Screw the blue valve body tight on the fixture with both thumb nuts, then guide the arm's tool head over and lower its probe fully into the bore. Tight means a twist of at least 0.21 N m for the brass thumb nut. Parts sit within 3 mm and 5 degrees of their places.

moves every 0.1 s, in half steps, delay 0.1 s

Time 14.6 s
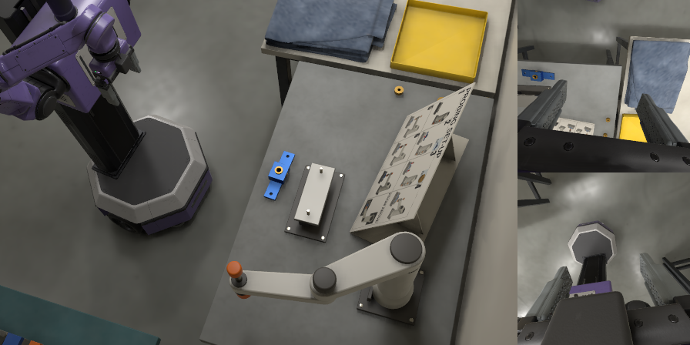C563 R393792458497600498462497408094e316760440 L473776532503600501543498590094e412767568

hold
R500494500 L500494500e500494500
R500482500e500482500 L500480500e500482500
R500462500e500464500 L500462500e502466499
R500446500e501450504 L500444500e504458495
R499434502e500442506 L500434500e502450492
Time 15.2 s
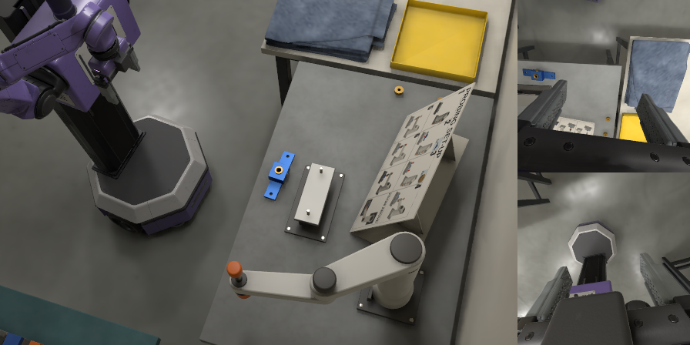C563 R393789458497600498462497408094e316757440 L473774532503600501543498590094e412765568

R499432502e500440506 L500432500e500444494
R500438500e499442502 L500438500e501442498
R500454500e498448493 L500452500e498438508
Le498458508
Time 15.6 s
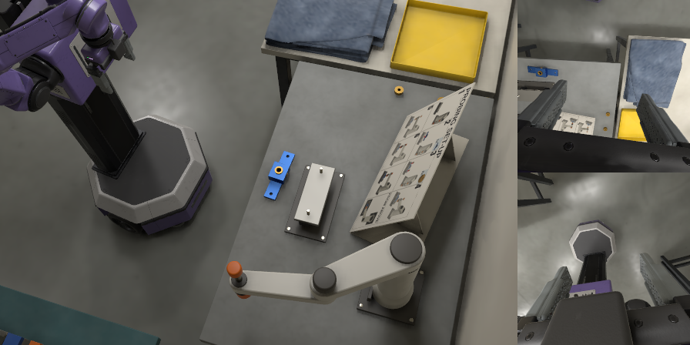C563 R393777458497600498462497408094e316745441 L472762532504600501543498590094e412753568

R500490500
hold
hold
hold
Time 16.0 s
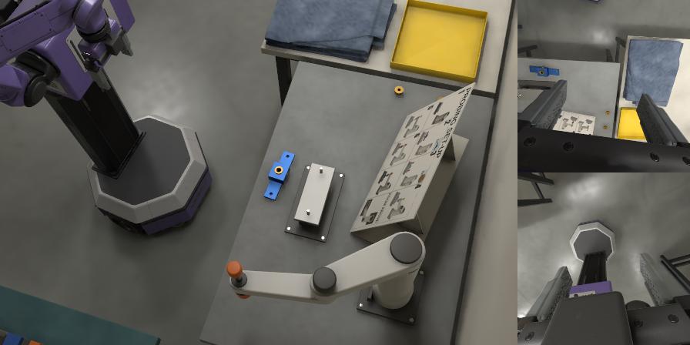C563 R393775458497600498462497408094e316743440 L473760532503600501543498590094e412751568

hold
hold
B505500498
B514500494
B525500488
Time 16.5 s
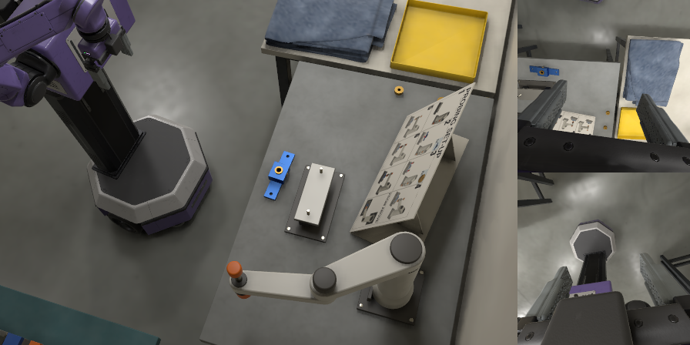C563 R394774458497600498461497408094e317743439 L473759532504600501543498590094e414751567

B535499483
B545499479
L506504493 B553499477
R501502496 B559499474
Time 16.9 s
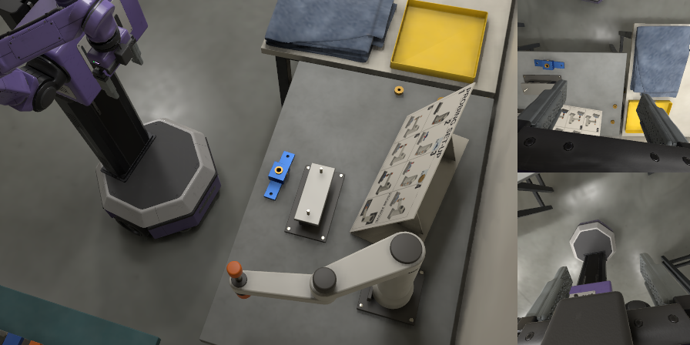C563 R402774449497600498457497410094e324743435 L484759519504600501547498588094e426751558

B564498470
B568498468
B571498468
L501500496 B571498469
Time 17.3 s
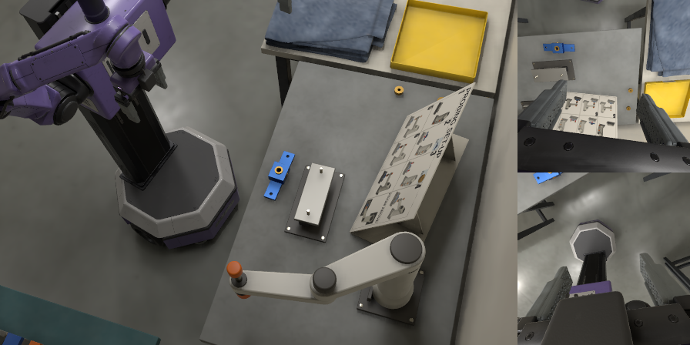C563 R417775431496600498450497413094e338743423 L505760494504600500554498584094e450751537

B570498468
B567498470
B563498472
B557498475
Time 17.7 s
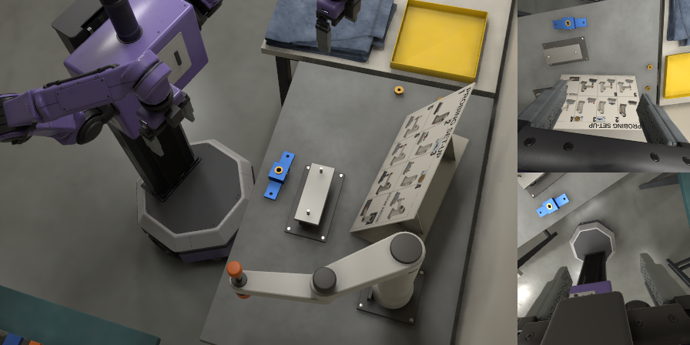C563 R433775409496600499442497418094e353743409 L527760464503600500561498579094e475751512

B549499478
B541499482
L496496507 B531499486
L496496507 B521500490
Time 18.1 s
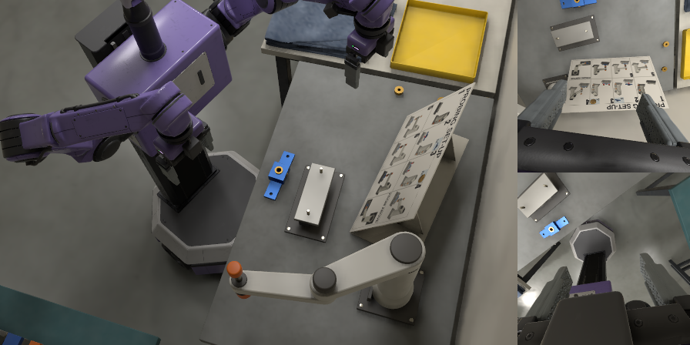C563 R443775391496600499437497423094e364743396 L541760438503600500567498574094e494751489

B510500497
R496496507
hold
hold
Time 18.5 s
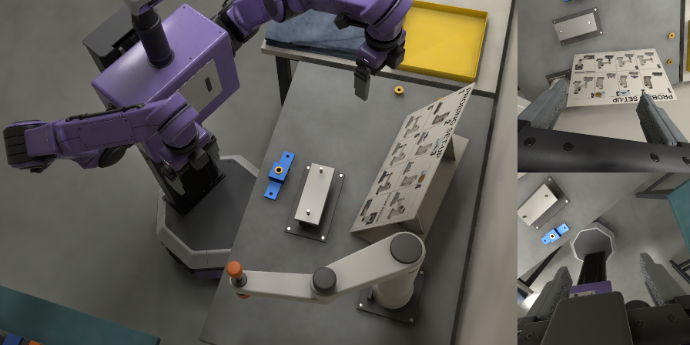C563 R445775388496600499436497423094e366743394 L543760434503600500568498573094e496751487

hold
hold
hold
hold
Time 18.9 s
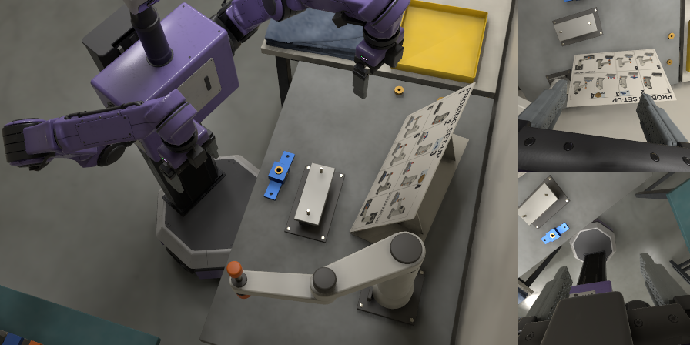C563 R445775388496600499436497423094e365743394 L543760435503600500568498573094e495751487

hold
R507520512500498500500e503512480
R518546526500496500500e512526458
R531582544500494500500e525544430
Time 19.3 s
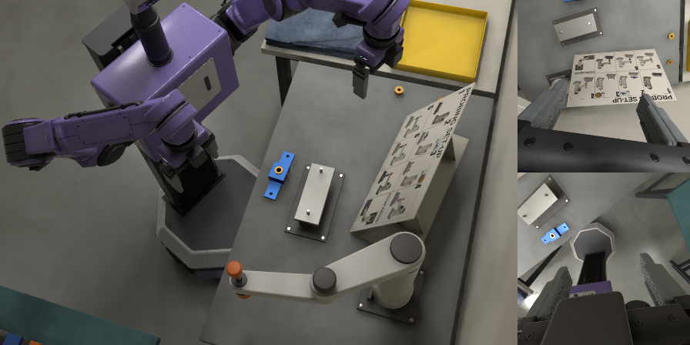C563 R445776389496600499436496423094e366744392 L542759435504600500568498573094e495751487

R540606557500490500495e537550425
R547622569500488500500e548544439
R548628573500486500497e555534457
R549632578501484498500e562526471
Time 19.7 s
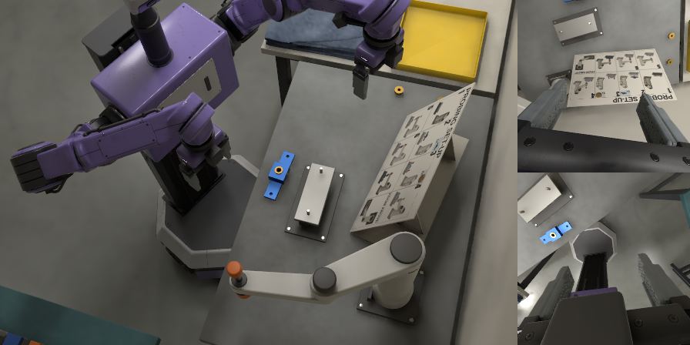C563 R451791397495600498440496420089e371750383 L542760434504600500568498573094e495751487

R549632578501482498497e570522478
R550632576502482499500e579522484
R550632574502482499497e588524491
R548632573502482499500e592528496
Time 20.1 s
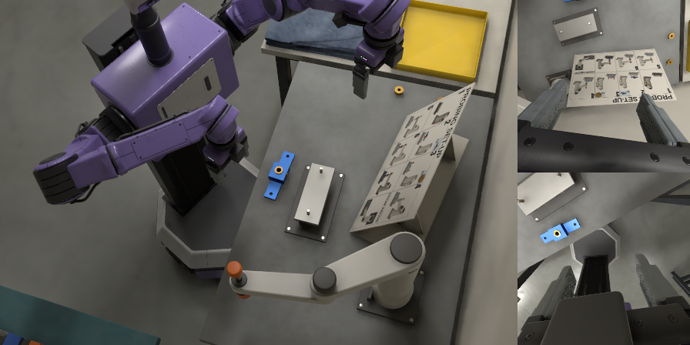C563 R460816411495600498448496414080e386755378 L542760435504600500568498573094e495751487

R549632572501482498500e599532502
R549632572501482498500e604536508
R547632571501482498500e606542515
R546634573501484498500e608548522
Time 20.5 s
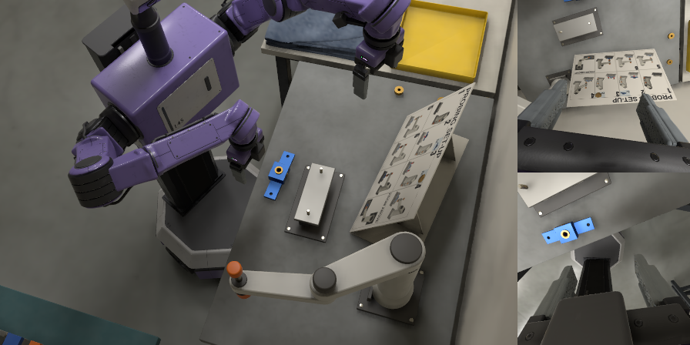C563 R468835421495600498456496410080e399759379 L543760435504600500568498573094e495751487

R546636573501486498500e608556530
R546630567501488498500e603558534
R542622559501490498500e591560538
R534602549e573552535
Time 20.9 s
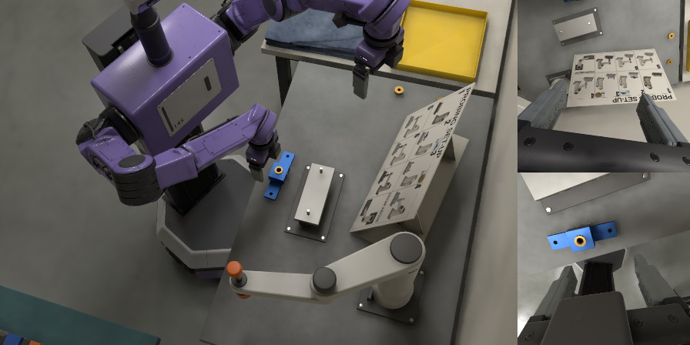C563 R476858433495600497464496407080e418768384 L543760435504600500568498573094e495751487

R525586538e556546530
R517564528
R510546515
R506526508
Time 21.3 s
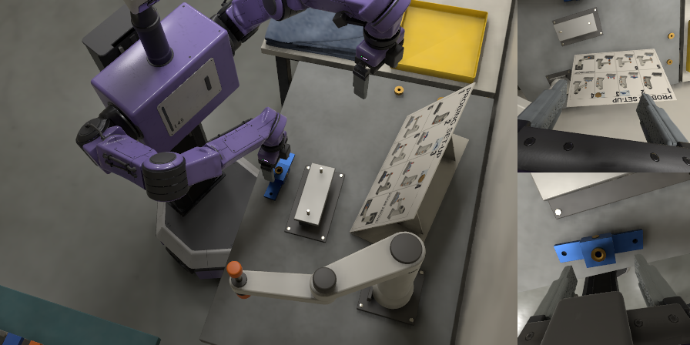C563 R481873441496600497467496406080e429776389 L543760435504600500568498573094e495751487

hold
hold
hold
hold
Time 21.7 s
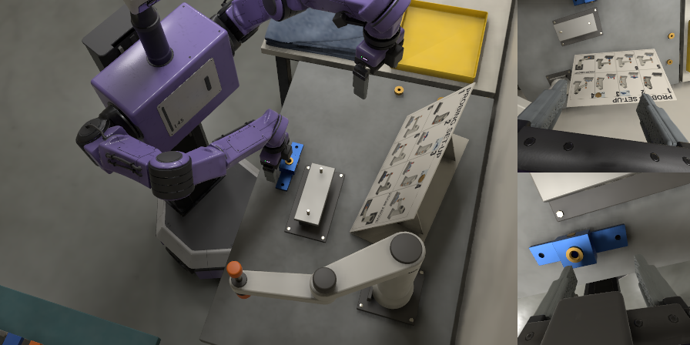C563 R481876442496600497467496406080e431778390 L543760435504600500568498573094e495751487

R512490510500496500500
R527484522500492500500
R545488539500486500500e529516531
R553498548500484500500e537528539
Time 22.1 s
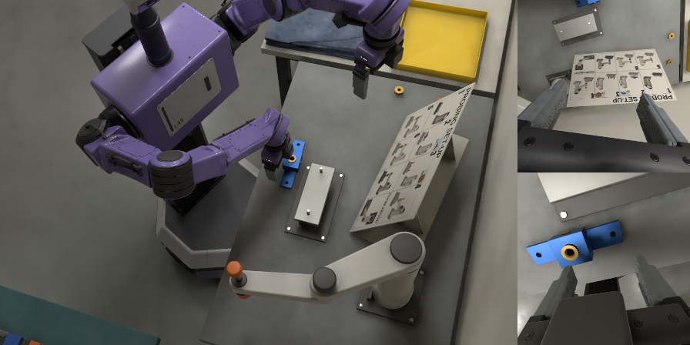C563 R483875443496600497468496405080e431778391 L542760435504600500568498573094e495751487

R548510542500486500500
R535514530
R518512517501496498500
R506506508
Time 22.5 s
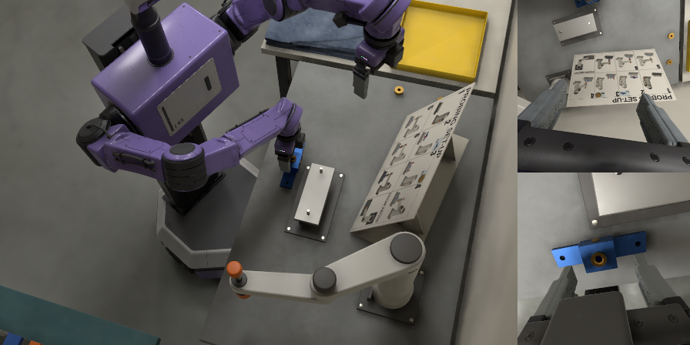C563 R491876450496600497476496403080e437782398 L543760435504600500568498573094e495751487

hold
hold
hold
R501514498
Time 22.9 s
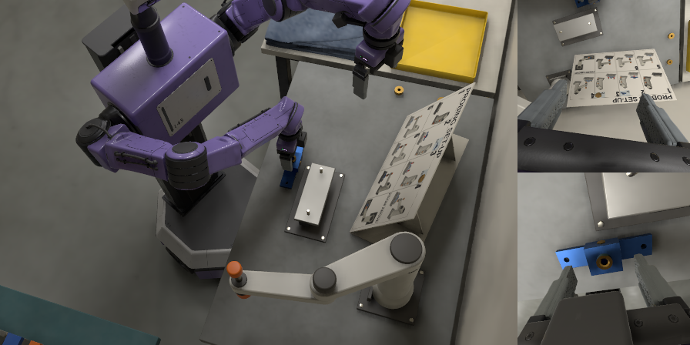C563 R492877451497600497476497403080e438783399 L542760435504600500568498573094e495751487

R501528498
R501544498
R501546498e510530501
R498542499
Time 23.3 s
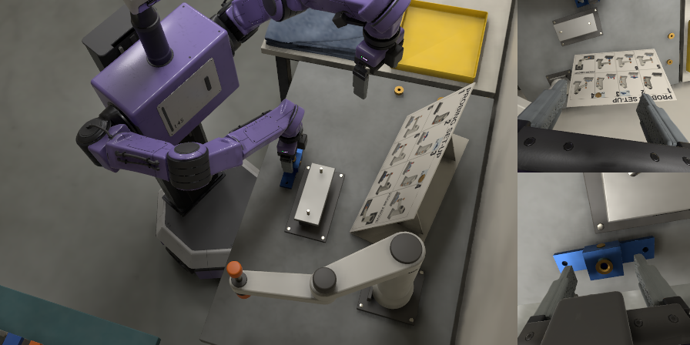C563 R492880451497600497476497403080e439784399 L542760435504600500568498573094e495751487

R498530499
R498518499
R500508500
hold
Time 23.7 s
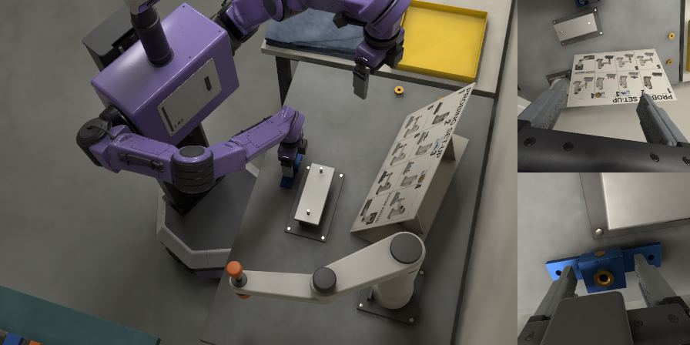C563 R492886450497600497476496403080e440788399 L543760435504600500568498573094e495751487

R500502500
R500500500500500500460
R500500500500500500460
R500500500500500500460
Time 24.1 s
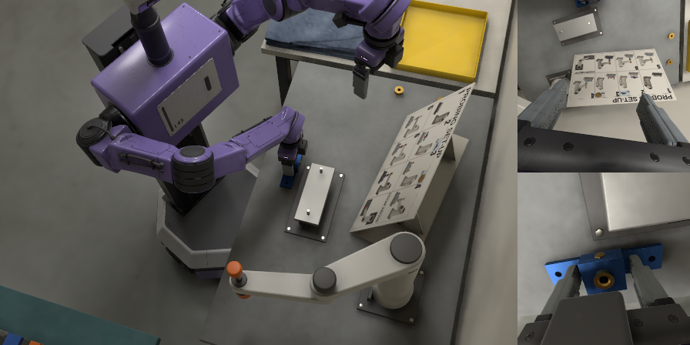C563 R492887451497600497476497403054e440788399 L543760435504600500568498573094e495751487

R500500500500500500490
R500500500500500500490
R500500500500500500490
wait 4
R500472500
R501442498
R509402484e476452483
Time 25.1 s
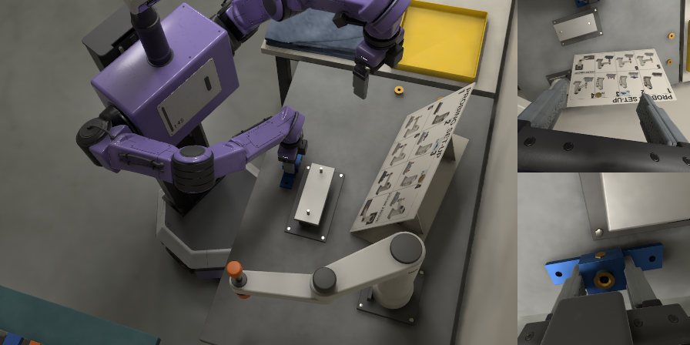C563 R492886451497600497476496403052e440788399 L543760435504600500568498573094e495751487

R518376464e468448474
R533370432500502500500e463454467
R546380407e463466463
R554410388500504500500e470486465
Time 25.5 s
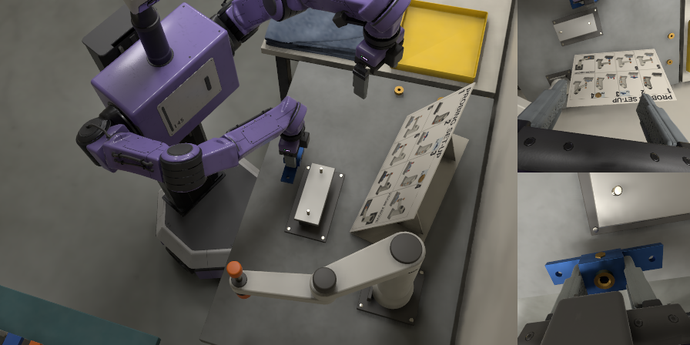C563 R494868446497600497476497403052e435780396 L543760435504600500568498573094e495751487

R556442381e479502469
R548480393e490518475
R538510413
R524528444
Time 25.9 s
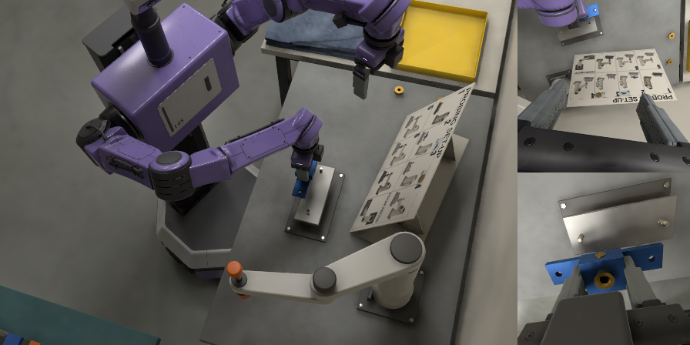C563 R503857427497600498475497403052e431779390 L543760435503600500568498573094e496751487

R513530468
R505522489
hold
R500502500
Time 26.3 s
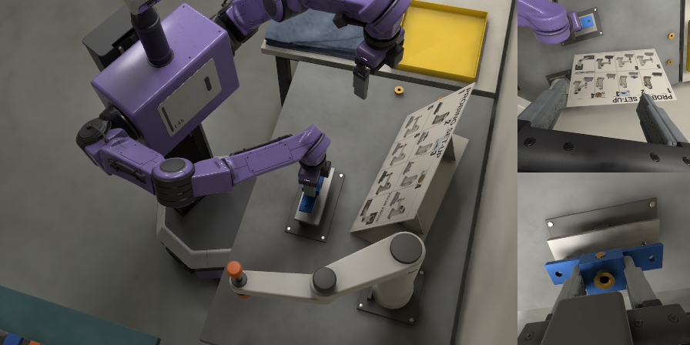C563 R507862419497600497474497403052e432783389 L543760435504600500568498573094e496751487

hold
hold
R501498498
R503498497
R505498495
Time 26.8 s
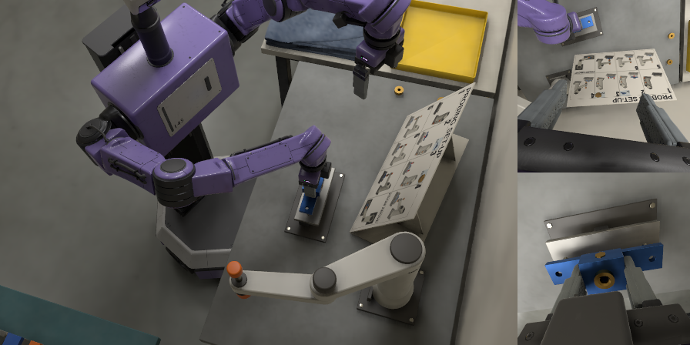C563 R507862419497600497474497403052e432783389 L543760435504600500568498573094e496751487

R505498495
hold
R501498498
hold
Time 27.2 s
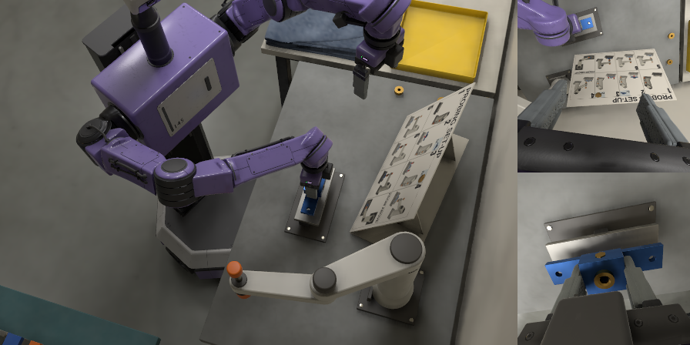C563 R508862418497600497475497403052e432784389 L543760435504600500568498573094e496751487

hold
R498498499500502500500
hold
R498500499
R499502502
R499504502
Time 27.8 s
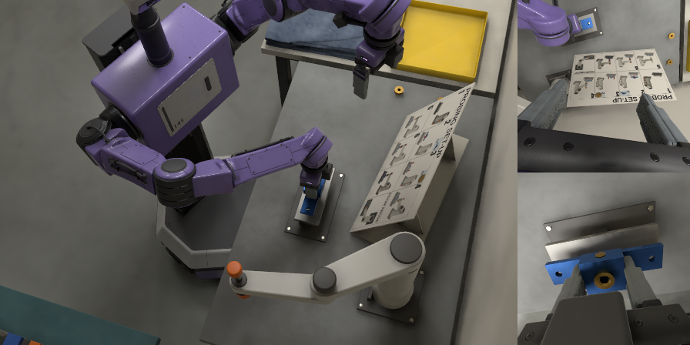C563 R507862418497600497474497404052e432783389 L543760435504600500568498573094e496751487

R499506502
R500508500
R500510500
R500512500
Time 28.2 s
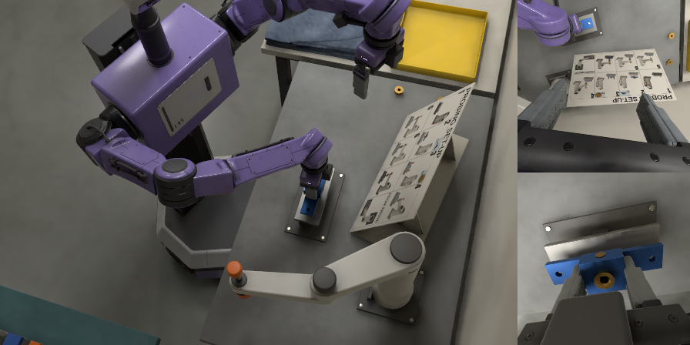C563 R507863418497600497474497404052e432784389 L543760435504600500568498573094e496751487

R498512499
R498510499
R498510499
R500510500
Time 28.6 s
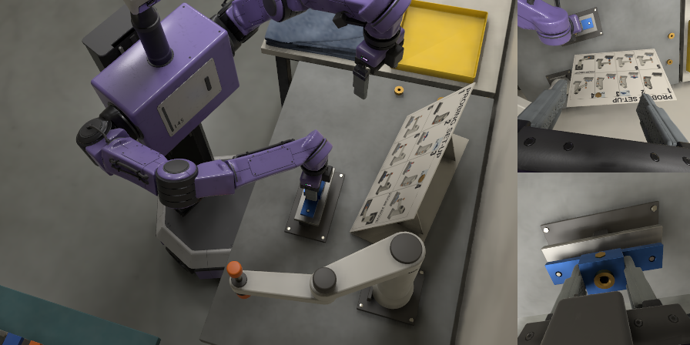C563 R507866418497600497474497404052e433785389 L543760435504600500568498573094e496751487

R500512500
R500512500
R500512500e501512496
R498510499
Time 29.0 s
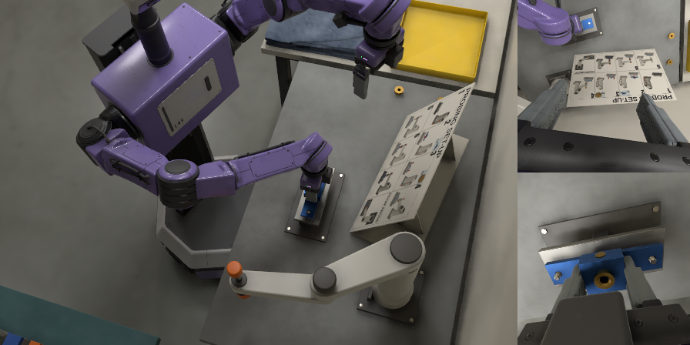C563 R508868418497600497474497404052e433786389 L543760435504600500568498573094e496751487

R499510502
R500508500
hold
R500498500
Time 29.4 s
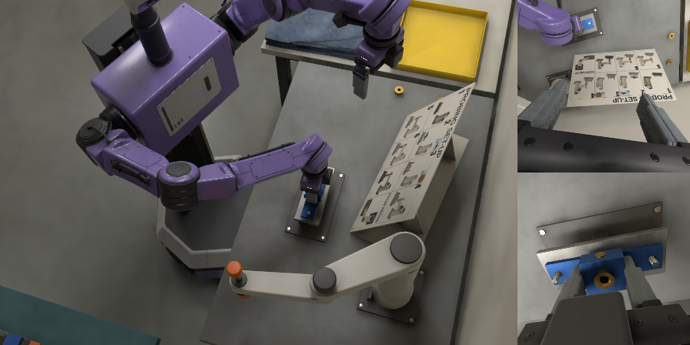C563 R508869418497600497474497404052e433787389 L542759435504600500568498573094e495751487

hold
hold
hold
hold
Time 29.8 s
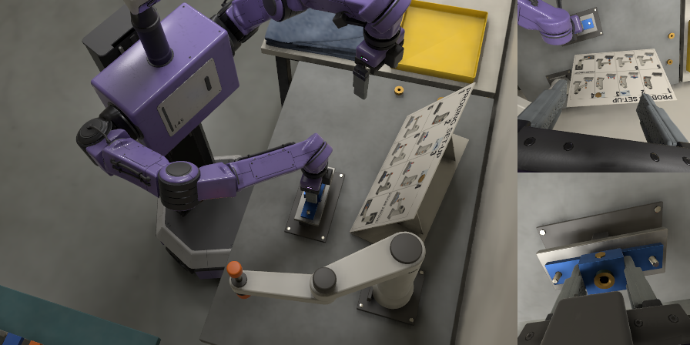C563 R508869418497600497474497404052e433787389 L543760435503600500568498573094e495751487

hold
R500500500500500500516
hold
hold
hold
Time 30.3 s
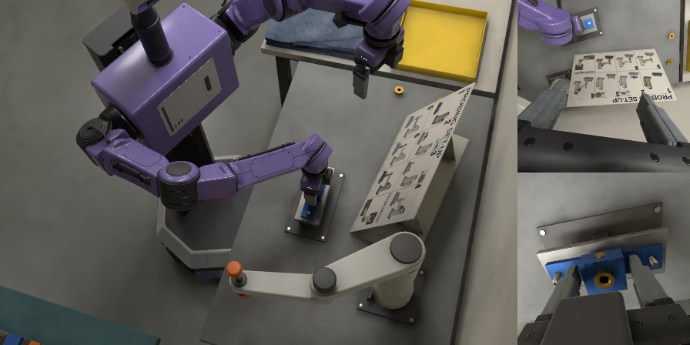C563 R508869418497600497474497404068e433787389 L543760435504600500568498573094e495751487

hold
R498482501 L503514511500498500500
R498456501 L510534525500496500497
R492434498 L520564549500490500500
R481424493e475460487 L531592569500486500492
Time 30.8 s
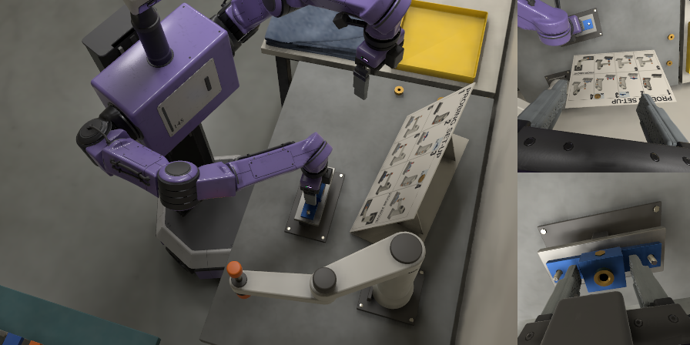C563 R507867418497600497474497404068e433786389 L543762436503600500567498574091e494748491

R454424477e449454465 L535612582498482499500
R424424460e425448448 L539624585498478499491
R395430444e398444434 L537628585500476500500
R377436433e380450432 L533630584501474498492
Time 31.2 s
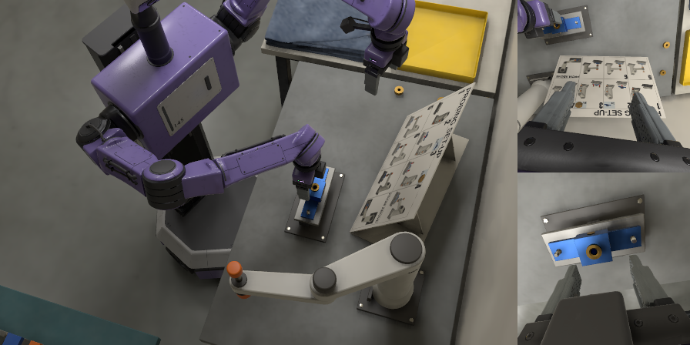C563 R501854415497600497474497404068e426778384 L549779448503600500560498580074e492741507

R370444429e371460433 L529626585501472498500
R368450428e365472442 L528626587500470500492
R365456432e359482449 L530626587500468500500
R363464431e352494457 L534628588500468500491
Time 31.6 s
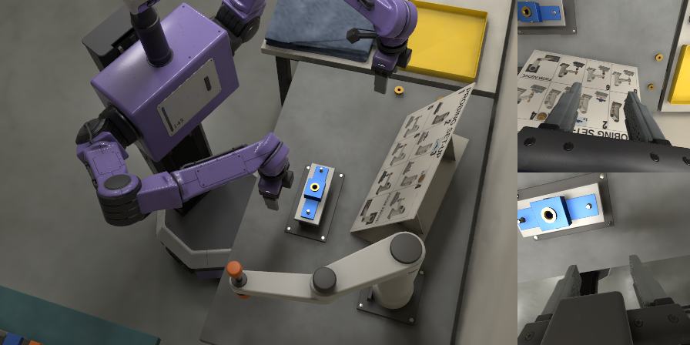C563 R481844404498600497474497404068e404770373 L554801463503600501546498589058e492740518

R360468430e346506466 L534628586500468500500
R358470430e341520475 L535626584501468498500
R363474433e347532485 L535624584501468498500
R372476438e358542494 L537622585501468498500
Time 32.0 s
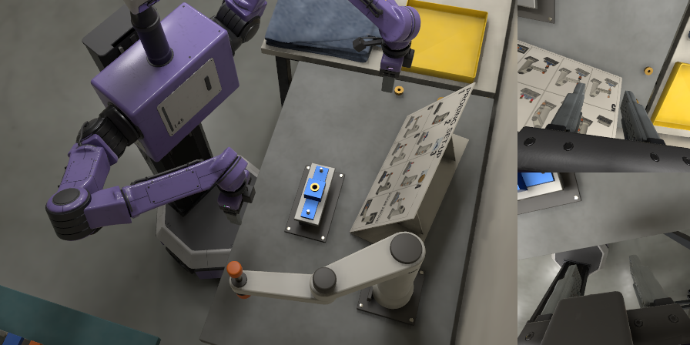C563 R458838392498600497474497404068e378771366 L560822477503600501529498596049e496742524

R390484447e381546502 L534624586500468500500
R408492456e403548506 L532626586500470500500
R432502467 L533628584500472500500
R454508477 L533628584501474498500
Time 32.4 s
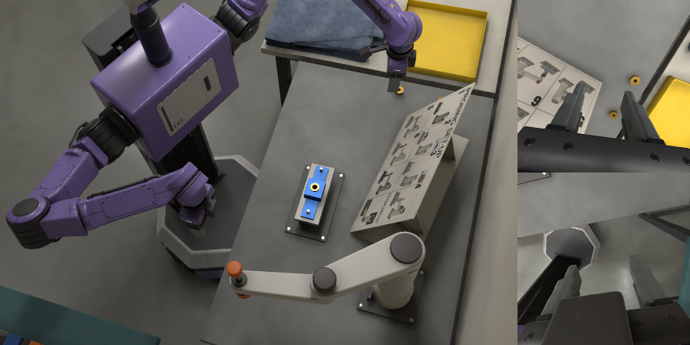C563 R438835383498600497474497404068e356779366 L565843491502600502511498599049e503747526

R473510484 L534626580501476498500
L535620576501480498500e558560514
L532604565501484498500e554560515
L527588553501490498500e544554514
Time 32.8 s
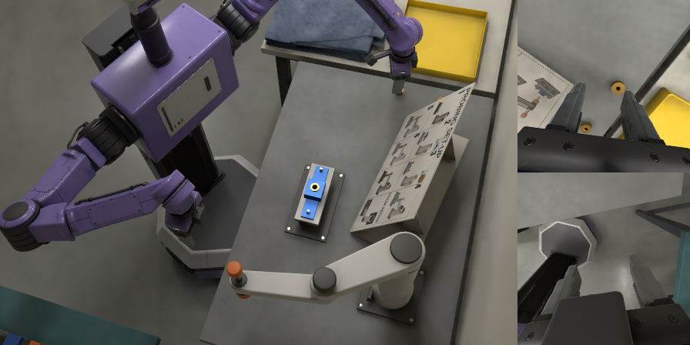C563 R432836380497600498474497404068e349783366 L571867506502600502496498600049e515758529

L519566536501494498500e533542509
L512548524
L507528512
hold
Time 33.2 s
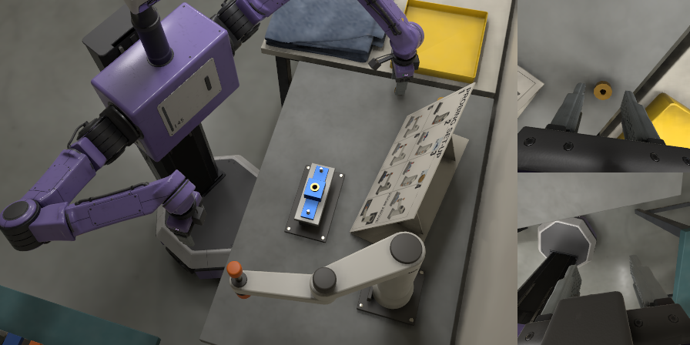C563 R432836380497600497474497404068e350783366 L574878512502600502492498600049e519763530

hold
hold
L504512495500492500500
L507526491500486500500
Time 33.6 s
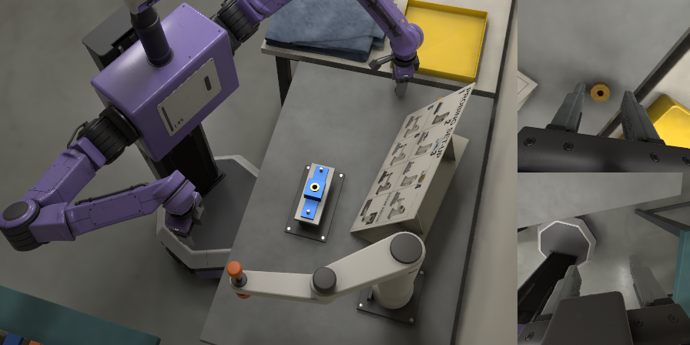C563 R432836380497600497474497404068e350783366 L574879513503600502492498600049e520765530

L508532492500486500500
L508530494
L505520497
hold
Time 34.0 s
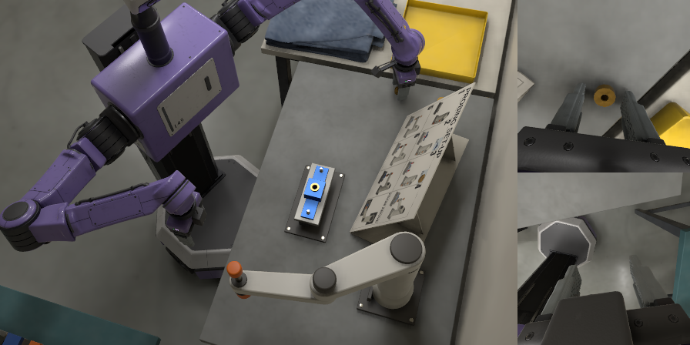C563 R432836380497600497474497404068e350783366 L576884512502600503485498599049e522768528

hold
hold
L498500499500500500460
L500502500500500500460
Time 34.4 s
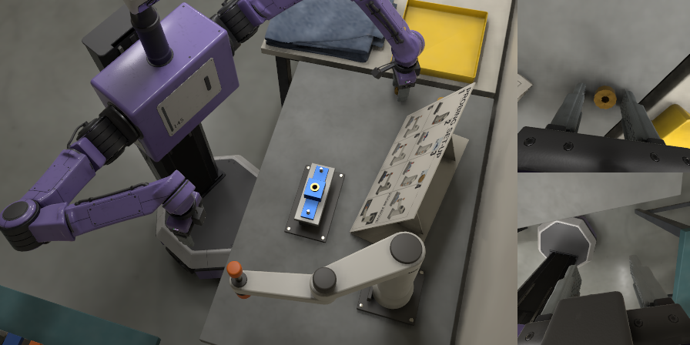C563 R432836380497600497474497404068e350783366 L576885511502600503485498599047e523769528

L500502500500500500469
hold
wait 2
L498484499500498500500
L493468494500496500500
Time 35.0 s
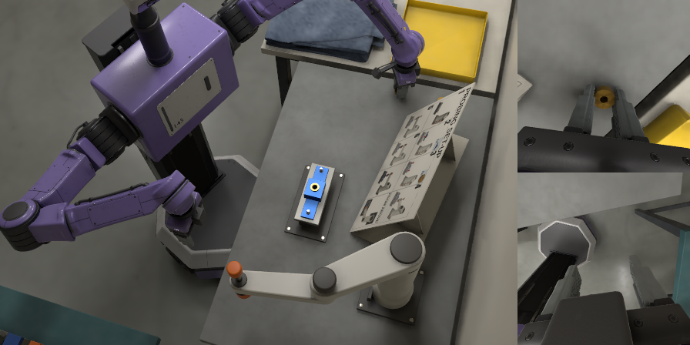C563 R432836380497600497474497404068e350783366 L576885511502600503485498599026e523768528

L480454476500488500500
L463450454500476500500
L442452426500460500500
L424454406500444500500
